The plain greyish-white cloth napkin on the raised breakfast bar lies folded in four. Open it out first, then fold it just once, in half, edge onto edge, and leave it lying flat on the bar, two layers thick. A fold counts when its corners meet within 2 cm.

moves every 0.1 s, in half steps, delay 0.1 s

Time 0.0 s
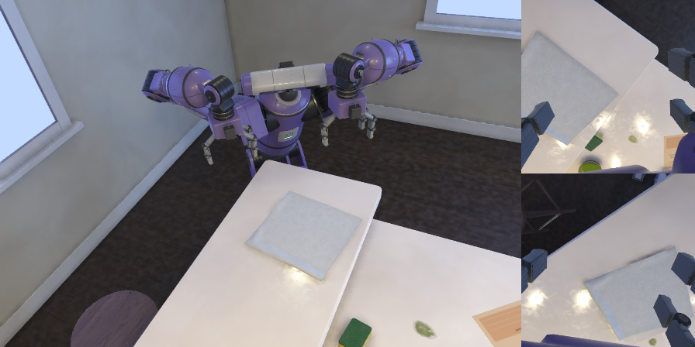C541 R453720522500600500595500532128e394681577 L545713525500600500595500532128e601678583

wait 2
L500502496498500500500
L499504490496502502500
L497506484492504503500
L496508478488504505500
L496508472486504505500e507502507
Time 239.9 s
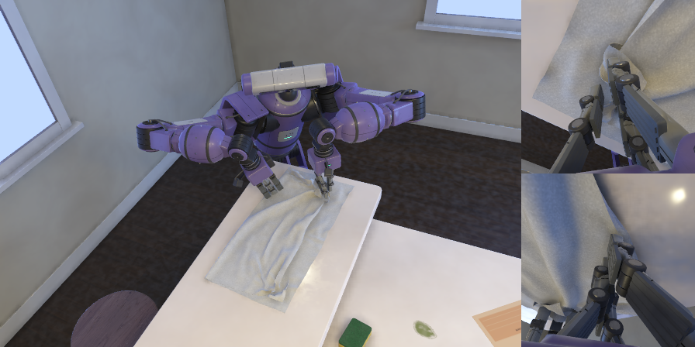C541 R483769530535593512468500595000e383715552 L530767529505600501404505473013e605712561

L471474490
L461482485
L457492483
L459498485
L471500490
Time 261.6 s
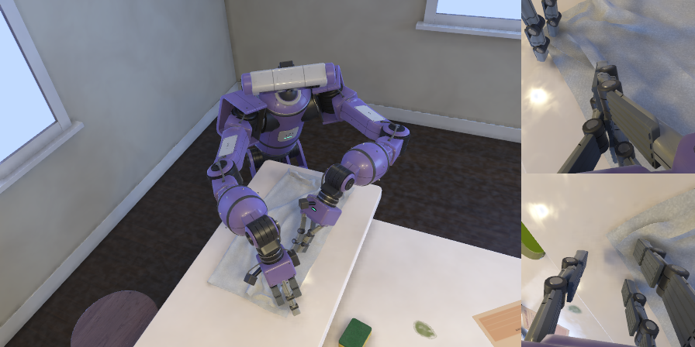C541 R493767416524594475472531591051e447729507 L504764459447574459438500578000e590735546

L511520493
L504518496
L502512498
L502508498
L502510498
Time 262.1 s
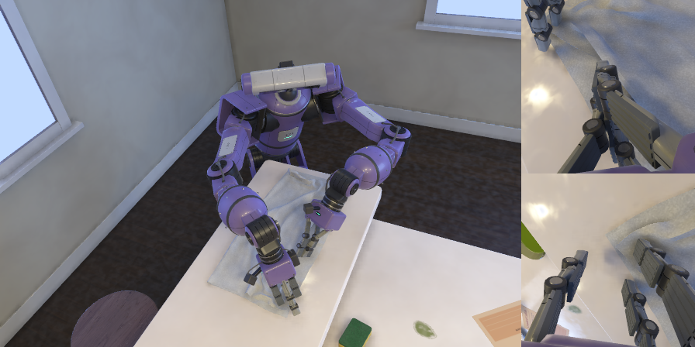C541 R493767416524594475472531591051e447729507 L506767457447574458438500578000e591738547

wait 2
R500504496
R499502492
R497502490498500500500
R497502488
R495502488498500498500
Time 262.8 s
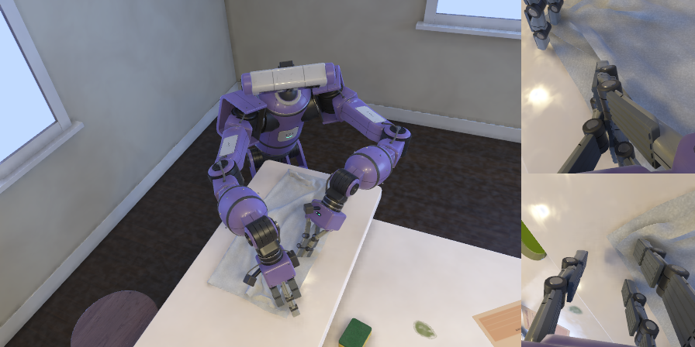C541 R493767415524594474472532591051e448729507 L506767457447574458438500578000e591738547

R497502488498500498500
R497504490
L500510498
hold
hold
hold
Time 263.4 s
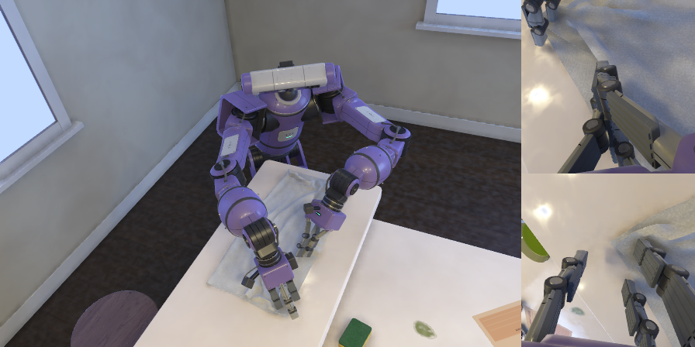C541 R492767413524593474472533590051e450729507 L506767457447574458438500578000e591738547

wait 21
L504496502502498498540
L507482507502498498540
L511472513504496496540
L514472521511492493540
L520474530515488489540
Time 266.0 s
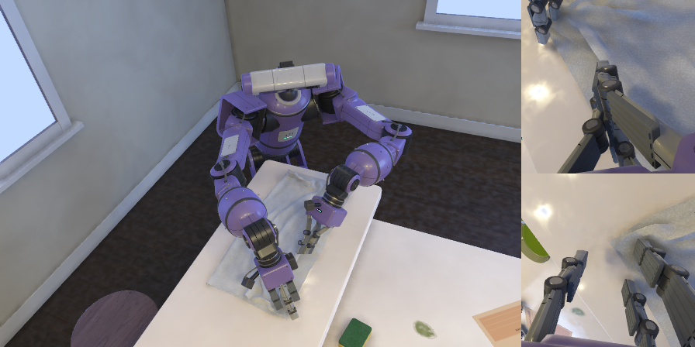C541 R492767413524593474472533590051e450728507 L508764459450576459436499577000e592735547

L527478538517484487540
L533484545521482484523
R502502500 L534490549526482482500
L534492549526480482500
L536492551526480482500
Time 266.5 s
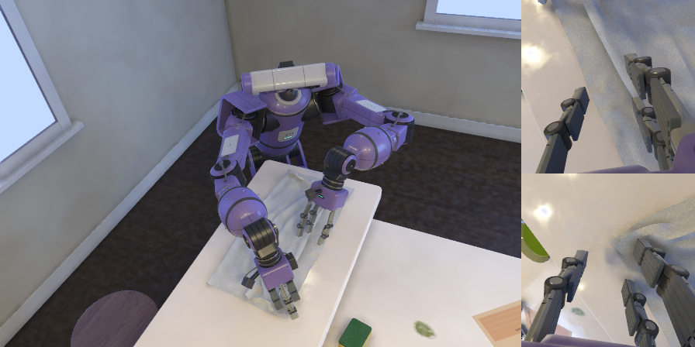C541 R492767413524593474472533590051e450729507 L516758471468589468424496565051e593722550

L534492551526480482500
L534492551526480482500
L534492551528480482500
L536490553526480482500
L538492555523478484500e503470512
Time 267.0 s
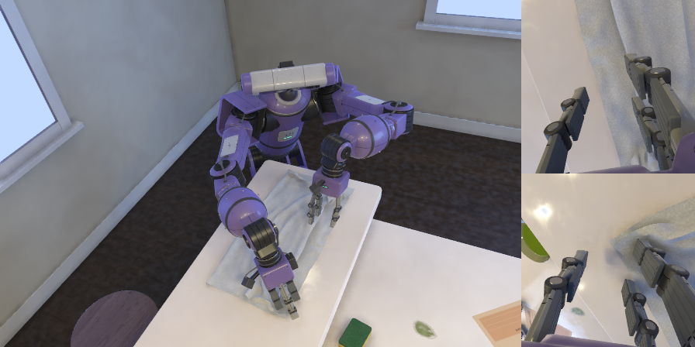C541 R492767413524593474472533590051e450729507 L525756484486598484413496550051e592716551

L539496561519476485500
L541500569515476487500
L542502576513474489500
L544508578509474491500
L542510578504476494500
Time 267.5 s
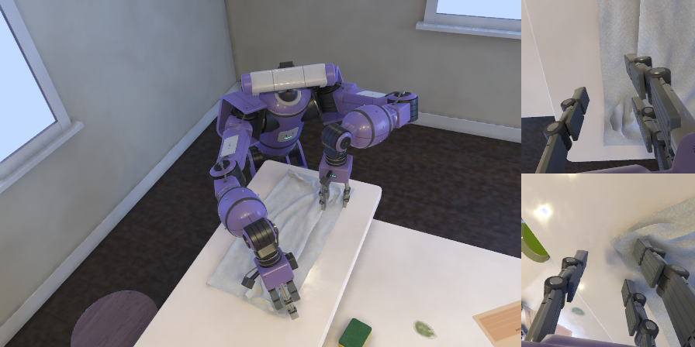C541 R492767413524593474472533590051e450729507 L536755501501600497404501529051e598710557

L535510569502480496500
L528508554502484496500
L517508535502490498500
L510506521
L505504510502498500500
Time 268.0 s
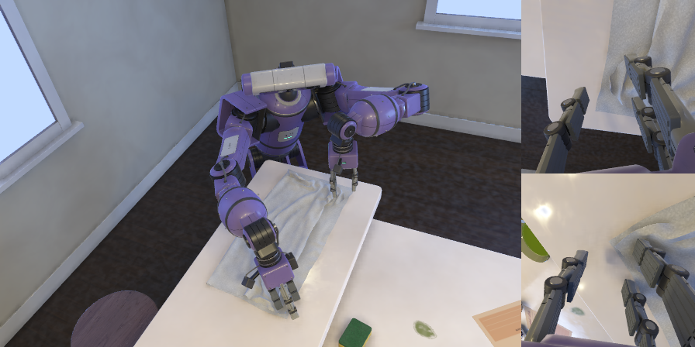C541 R492767413524593474472533590051e450729507 L545757518505600499401505512051e609709566

hold
hold
hold
hold
R500504498 L498506494493504493500
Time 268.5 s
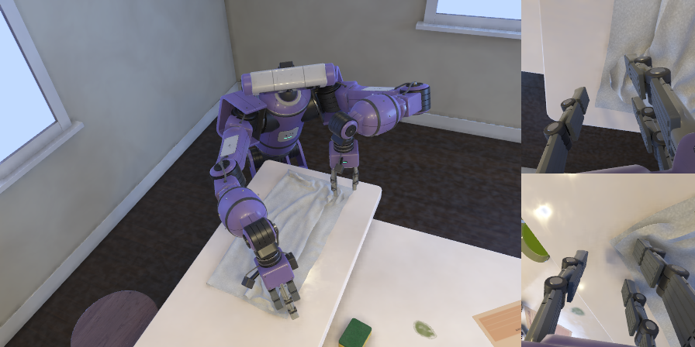C541 R492767413524593474472533590051e450729507 L545758519505600500401505511051e610710567

R500506498 L499512490485508489500
L497518488481510486500
R500508498 L501520486479510484500
L503522486485508489500
L505524490491506493500
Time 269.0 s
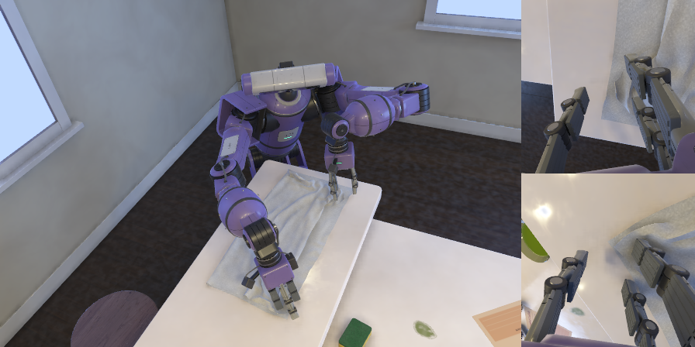C541 R492768413524593474472533590051e450729507 L545761517515598486403517516051e609709566

L511522493e508506505
L515518493e507502507
L515514493
L515512493
L514510495
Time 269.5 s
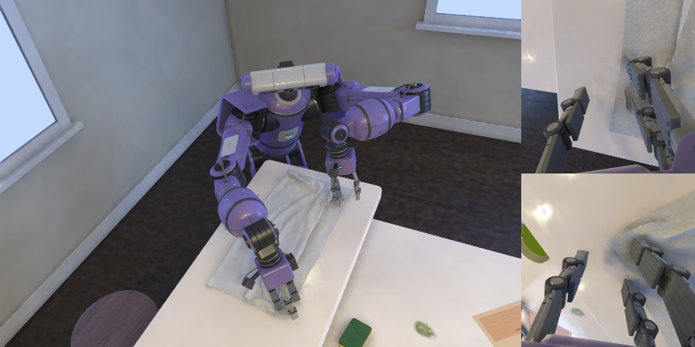C541 R492768413524593474472533590050e450729507 L548767514517597481404521518051e611711567

L512508495
L508506495
L506504496
hold
hold
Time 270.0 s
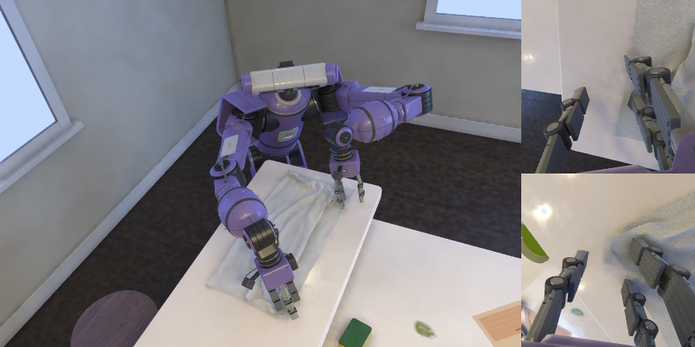C541 R492768413524593474472533590050e450729507 L551768514517597481404520518051e612712568

hold
L502502502
L505502506500498500500
L509502511500496500500
L511502513500494500500
L513502515500494500500
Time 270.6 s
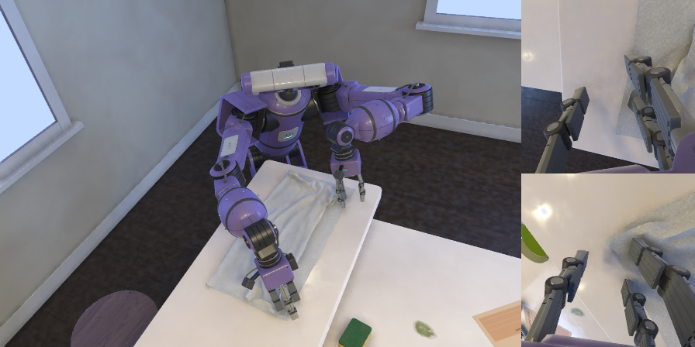C541 R492768413524593474472533590050e450729507 L552768515517597482403520516051e613712570

L515500517500494498500
L515500517500494498500
L513502517500492500500
L513502515500492500500
L511502513
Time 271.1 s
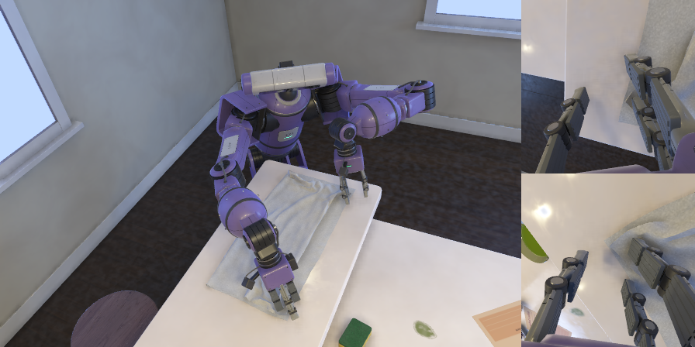C541 R492768413524593474472533590050e450729507 L555768520518597483403520510051e616712573

L507502509500498500500
hold
hold
hold
L502502502500496498500
L504502506500494498500
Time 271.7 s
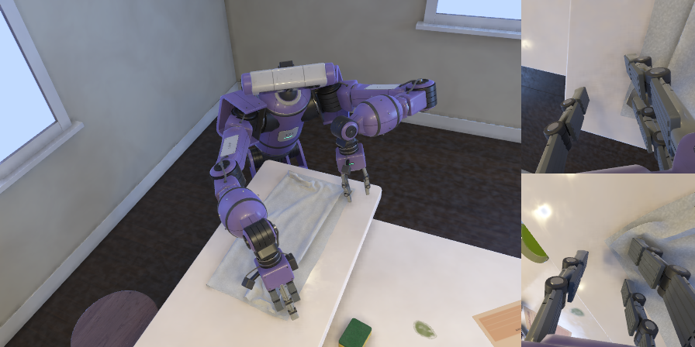C541 R492768413524593474472533590050e450729507 L557768522519597483402520508051e618712575

L507502513500490500500
L511502515500486500500
L511502517500486500500
L511502517500486500500
hold
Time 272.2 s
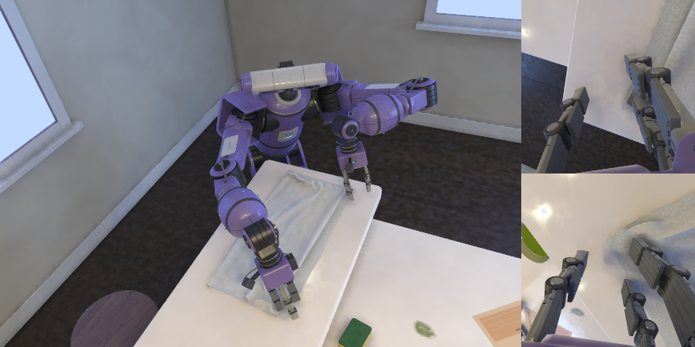C541 R492768413524593474472533590050e450729507 L559768525520597485402520498051e619711577

L504502502500498498500
hold
hold
L500498500
L500494498
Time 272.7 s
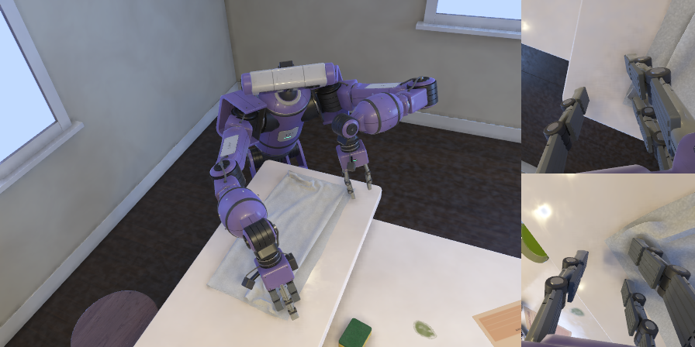C541 R492768413524593474472533590050e450729507 L559768526521597486402520494051e619711577

L501494488500504500500
L504498480500508500500
L504502478500510500500
L504502480500508500500
L503504486
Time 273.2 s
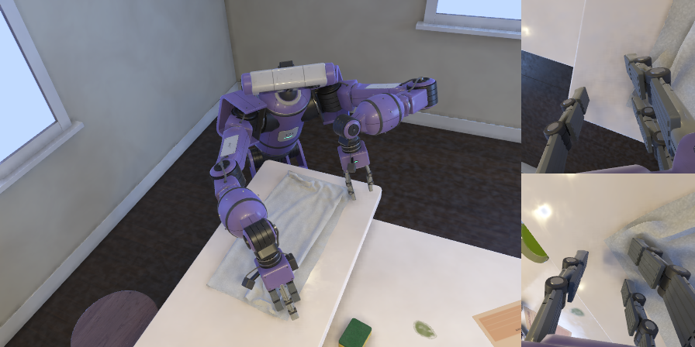C541 R492768413524593474472533590050e450729507 L560767523520597485402520499051e619711577

L502506494500502500500
hold
hold
hold
L500502502
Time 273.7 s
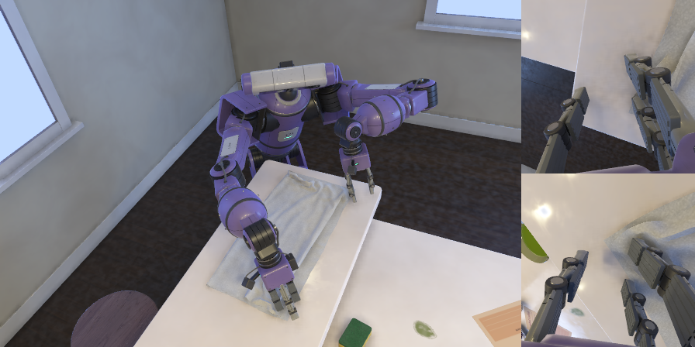C541 R492768413524593474472533590050e450729507 L560768522520597485402520501051e619712576

L502502504
L504502506
L505502510
L505502514
L505502514e507492515
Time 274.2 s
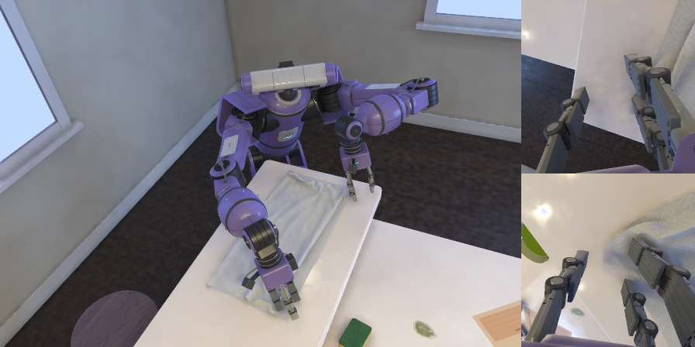C541 R492768413524593474472533590050e450729507 L561768524520597484402520501051e620712578

L507502513
L507502513
L505504512
L505504510
L504504506
